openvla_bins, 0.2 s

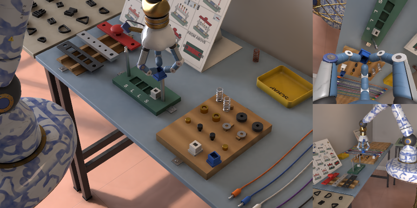R 10 -91 1331, 5 74 67, 81 -43 40, 22, tips 0 -19 132, 17 9 132, -16 9 132. Base. Camera 988, -5 -74 -67

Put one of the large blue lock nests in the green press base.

114 105 152 127 121 122 13 128 127 128 129 128 128 127 128 128 128 128 128
